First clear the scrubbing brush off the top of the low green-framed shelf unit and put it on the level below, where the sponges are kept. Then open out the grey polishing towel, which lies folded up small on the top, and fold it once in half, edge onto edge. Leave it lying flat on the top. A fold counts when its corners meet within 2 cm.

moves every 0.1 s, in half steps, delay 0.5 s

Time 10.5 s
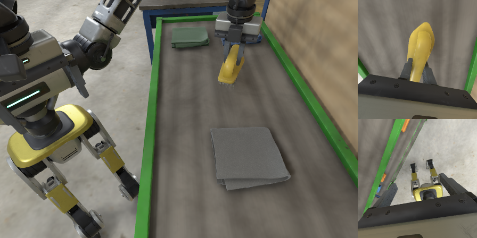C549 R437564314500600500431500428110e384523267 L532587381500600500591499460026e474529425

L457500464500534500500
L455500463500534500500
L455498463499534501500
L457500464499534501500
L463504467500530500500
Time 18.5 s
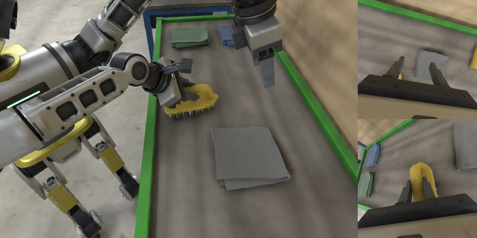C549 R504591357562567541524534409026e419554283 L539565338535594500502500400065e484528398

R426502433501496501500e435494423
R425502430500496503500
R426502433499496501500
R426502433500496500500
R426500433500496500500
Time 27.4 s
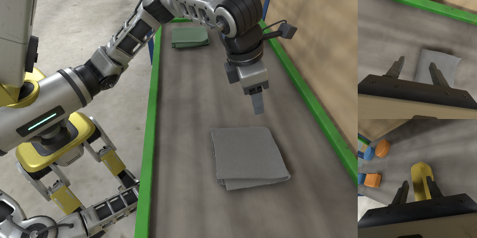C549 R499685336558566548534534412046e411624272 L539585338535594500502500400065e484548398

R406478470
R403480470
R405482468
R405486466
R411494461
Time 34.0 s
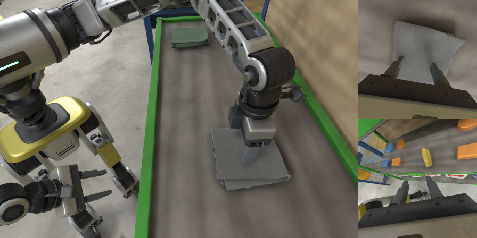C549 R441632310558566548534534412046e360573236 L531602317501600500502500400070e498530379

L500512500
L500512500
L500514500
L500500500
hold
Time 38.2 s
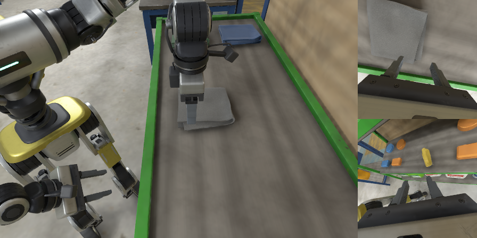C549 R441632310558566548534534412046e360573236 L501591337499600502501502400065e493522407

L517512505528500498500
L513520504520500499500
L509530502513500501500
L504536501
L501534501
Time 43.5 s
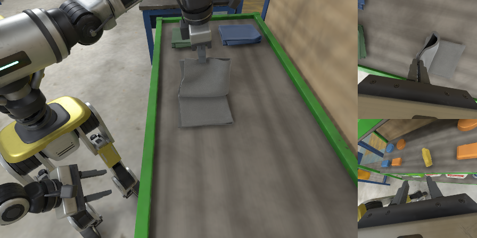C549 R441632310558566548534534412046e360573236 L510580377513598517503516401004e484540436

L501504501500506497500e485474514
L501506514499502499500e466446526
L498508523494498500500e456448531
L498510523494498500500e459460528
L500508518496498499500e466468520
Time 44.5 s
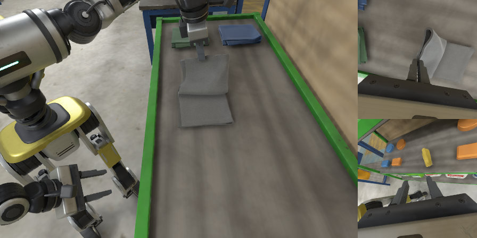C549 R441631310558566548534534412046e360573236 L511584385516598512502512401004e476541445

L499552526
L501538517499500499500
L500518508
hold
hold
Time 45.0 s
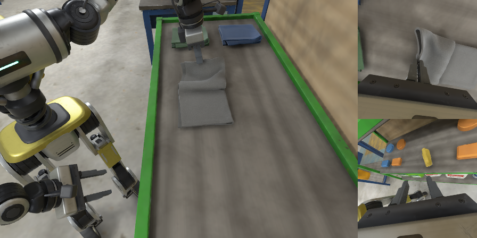C549 R441632310558566548534534412046e360573236 L511595397520598504502504400004e458530452

L500502500
L500500500500500500540
L500498500500500500540
L500490500500500500538
L497474500
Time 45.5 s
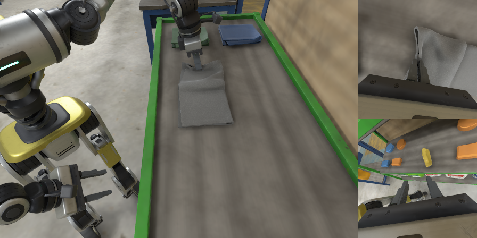C549 R441632310558566548534534412046e360573236 L510603401521598503502503400004e455529453

L494462497500498500500
L492462490500494500500
L493470481500488500500
L491478465499482501500
L490482454499474501500
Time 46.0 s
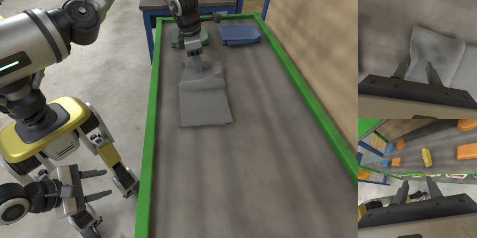C549 R442632310558566548534534412046e360573236 L510602401521598503502503400045e455529453

L489484447500468500500
L487484443499466499500
L487482440499466499500e576550469
L489484447500468500500e579568466
L492490461500476500500
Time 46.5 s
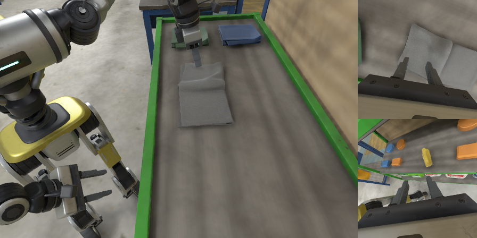C549 R442632310558566548534534412046e360573236 L508593395520598505513502401045e456529453

L494492473499484499500
L496492478499486499500
L495496479499486501500e539576468
Re500500500 L495496479499486501500e535558464
Re500502500 L495494479500488500500e527526470
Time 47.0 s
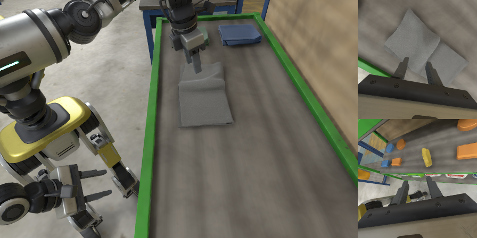C549 R442632310558566548534534412046e360573236 L505589381518598510541502409045e474539445

L495492479500490500500e523506475
Re500500500 L496492480500490500500e516492479
Re500502500 L498496485500492500500e511486485
L498494485500492500500e511488485
Re500498500 L496494483500490500500e511486485
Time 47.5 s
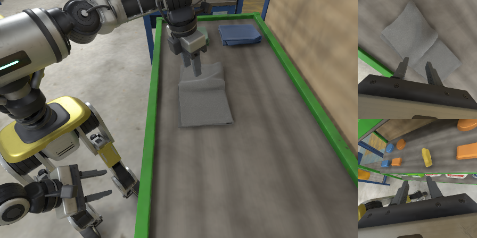C549 R442632310557566548534534412046e360573236 L504588375517598511552501415045e485556438

L495496485500490500500e506488487
L496492480499488499500e510490482
L492488464499478499500e522482461
L487484448500470500500e531474445
L486482444500468500500e529470440
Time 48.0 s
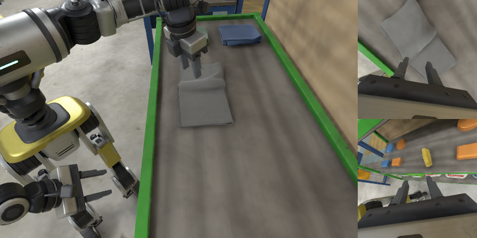C549 R442631310558566548534534412046e359573236 L503586370516598513559501420045e490555432

L487486451500472500500e521470449
L491490462497478500500e513478461
L494492473499484499500e509484475
L496496486
hold
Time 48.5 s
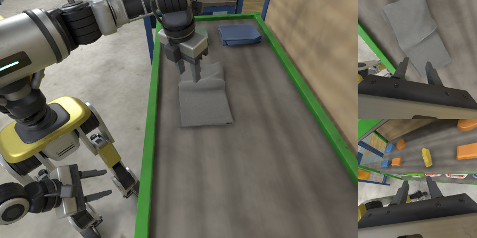C549 R442631310558566548534534412046e360573236 L500583361514598516574501432045e495550423

hold
L508508524496494502510
L518518546493486505500
L525526568490480505500
L530530581489476503500
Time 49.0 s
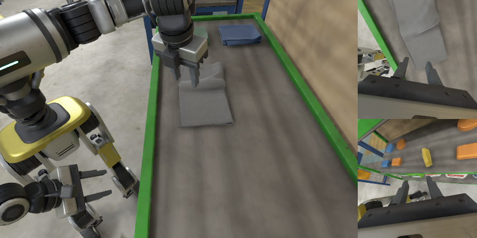C549 R441632310558566548534534412046e360573236 L498580354512598517583500444045e498545414

L532532588489472503500
L533532589489472503500
L534532587488472505500
L533532586488472505500
L528530576490476505500
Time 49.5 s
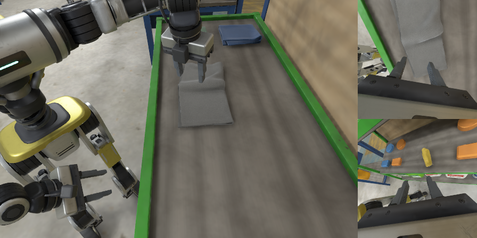C549 R442632310557566548534534412046e360573236 L503585364507599513589499454055e494549424

L523530564493480502500e454516534
L518532543496486502500e469514523
L510534525497492500500e481508512
L503538511e488502508
L500536503e492504503
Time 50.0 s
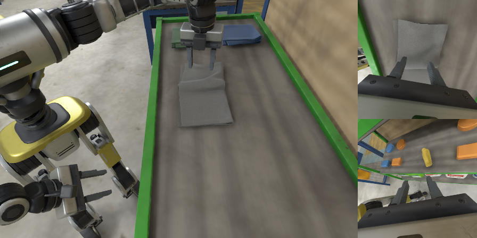C549 R442632310558566548534534412046e360573236 L511593388501600503598500479055e477556445

L499530504500498500500
L499520510500494500500
L497512519500488500500
L498504523500486500500
L499500526500486500500
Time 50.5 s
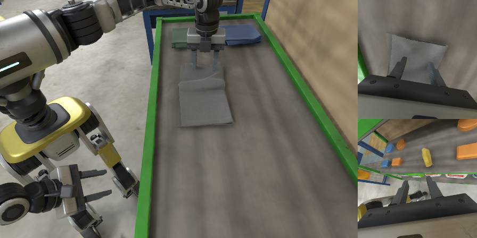C549 R442631310558566548534534412046e360574236 L514603396500600500599500487055e469558451

L499496526500486500500
L498478517
L499458504500496500500
L496450480
L491452457
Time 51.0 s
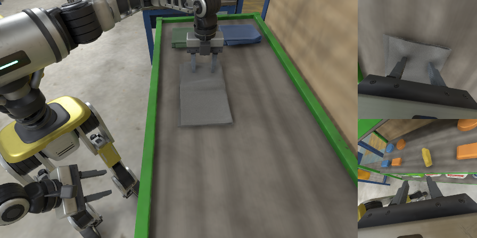C549 R441632310558566548534534412046e360573236 L514606400500600499600500496055e466559453

L484462431
L478474413
L476480404
L478480402
L476478401
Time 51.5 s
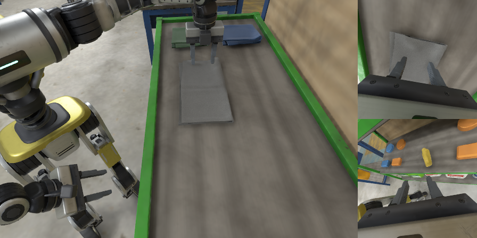C549 R441632310558566548534534412046e360573236 L513598400500600499600500502055e465559453

L476480401
L478482408
L480482415
L484484431
L489490450
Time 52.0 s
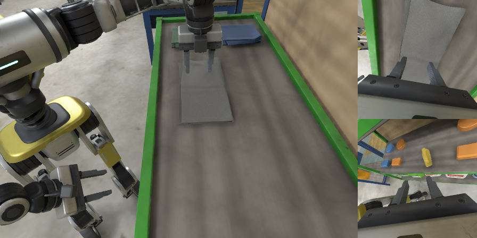C549 R442632310558566548534534412046e360573236 L508591376500600500600500501055e480555443

L494494473
L497498492
hold
hold
L496518510492500500469
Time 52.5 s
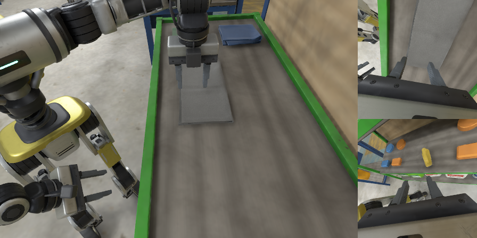C549 R442632310558566548534534412046e360573236 L502586355500600500600500501055e494550425

L488538522482502500500
L485552532476502500500
L485554532476502500500
L487552523482502500500
L492548515489502501500
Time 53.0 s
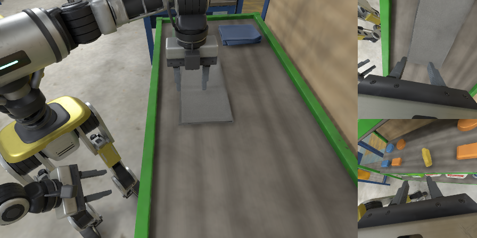C549 R442632310558566548534534412046e360573236 L502586352500600499600500501052e495550422

L497542506494500500500
L500538500
L500522500
L500508500
hold
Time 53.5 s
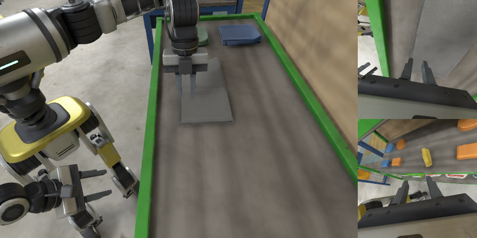C549 R441632310558566548534534412046e360573236 L498599359500598481600500500024e484554439

hold
L500500500500500500492
hold
L500500500500500500493
hold
L500500500500500500497
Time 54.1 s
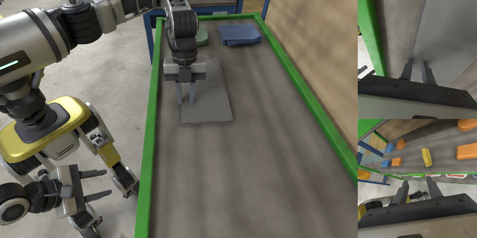C549 R441632310558566548534534412046e360573236 L498606360500598479600500500024e481555442

hold
L500500500500500500497
hold
hold
hold
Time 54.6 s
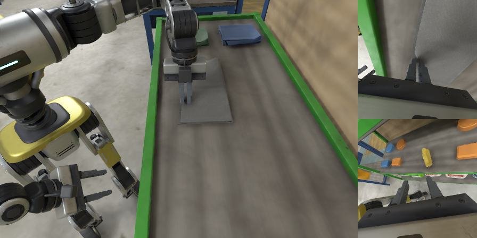C549 R441632310558566548534534412046e360573236 L498606360500598479600500500008e481555441

L510478501
L524452500
L541432499
L555422498
L572426500
L584436500
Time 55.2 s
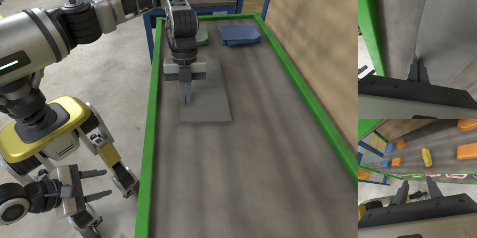C549 R441632310558566548534534412046e360573236 L498605360500598479600500500003e481555442

L592450499
Re500502500 L599464500e530482457
L603482501
L605500500
L602526500
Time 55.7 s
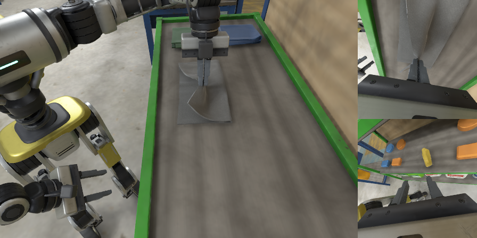C549 R441632310558566548534534412046e360573236 L512587360500598479600500500003e486553437

L599544500
L588560501
L574572502
L555572501
L538566499
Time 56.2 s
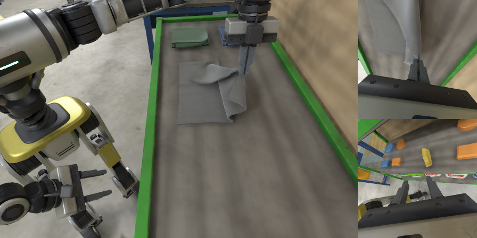C549 R441632310558566548534534412046e359574236 L539581360499598479600501500003e494550425

L524556500
L517546502
L510528501
hold
hold
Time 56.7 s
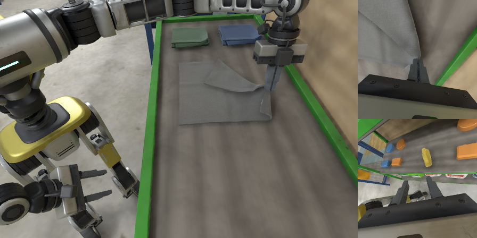C549 R442632310558566548534534412046e359574236 L558597360499598479600501500003e499552413

hold
L500498500501500501540
L500492500501500501540
L500478503500500500540
L499466504500498500514
L490462508
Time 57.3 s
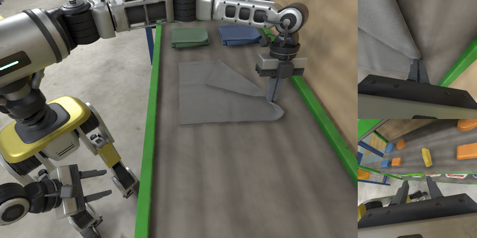C549 R441632310558566548534534412046e359574236 L561605360500598479600500500003e500555410

L481466510503496500500
L460474518506492500500
L437482522509488502500
L419484527511484502500
L411482530513482504500
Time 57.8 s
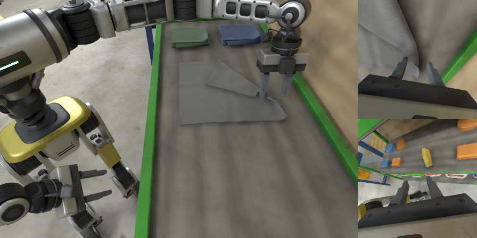C549 R442632310558566548534534412046e359574236 L561601360500598479600500500050e500554410

L407480532513482504500
L407480532513482504500
L411482530513484504500
L419484527513486504500
L436488520510488504500
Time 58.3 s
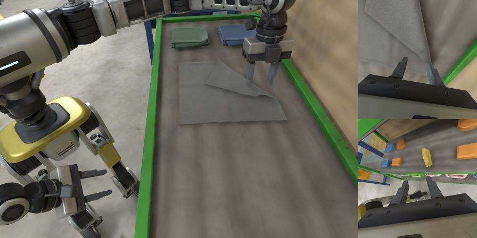C549 R442632310557566548534534412046e359574236 L548594365501599485600500509050e496552421

L454492515506490503500
L475496507
hold
hold
L500500500501500501500
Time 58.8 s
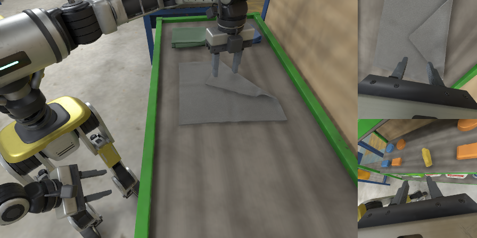C549 R441632310558566548534534412046e359574236 L525589373501600497597500524050e488553434

hold
hold
L503508505494494497476
L503518511490486496500
L504528520487478494500
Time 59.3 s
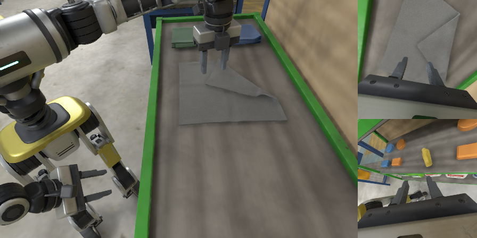C549 R442632310558566548534534412046e359574236 L519588375500600500596500528050e486553436

L505532521483474492500
Re500500500 L505532521481474491500e455516541
L505530518484476491500
L505532512487482494500
L503538511493488496500
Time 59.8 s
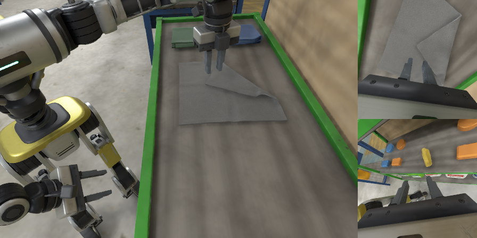C549 R441632310558566548534534412046e359574236 L519590376501600497594500533026e484554439

L500542506
L500538500
L500524500
hold
hold
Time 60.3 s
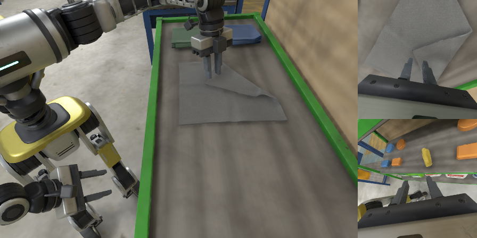C549 R441632310558566548534534412046e359574236 L520598381510598484585500553026e474557448

hold
L500500500500500500492
hold
hold
hold
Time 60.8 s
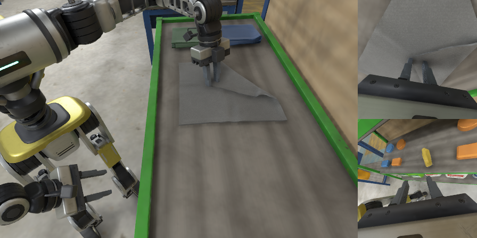C549 R441632310558566548534534412046e359574236 L520606382512598483584500555026e472557450

hold
L500500500499500501492
hold
L500500500500500500496
hold
L500500500500500500497
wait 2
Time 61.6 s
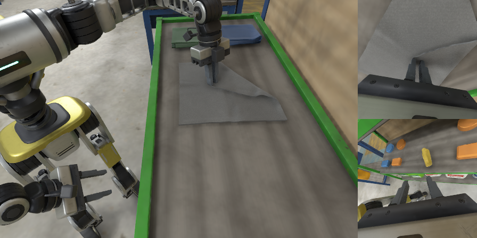C549 R441632310558566548534534412046e359574236 L520606382511598483584500555010e472557450

hold
hold
L500492500500500500532
L500486500
L500498500
L500514500
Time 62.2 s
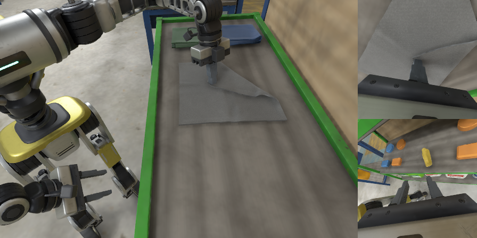C549 R441632310558566548534534412046e359574236 L520605382511598483584500555000e472557450

L500514500
hold
hold
L500502500500500500492
hold
L500500500
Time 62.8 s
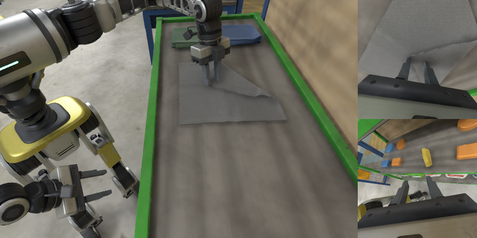C549 R441632310558566548534534412046e359574236 L520605382511598483584500555032e472557450

L500500500500500500492
hold
L500500500500500500493
hold
L500502500500500500496
hold
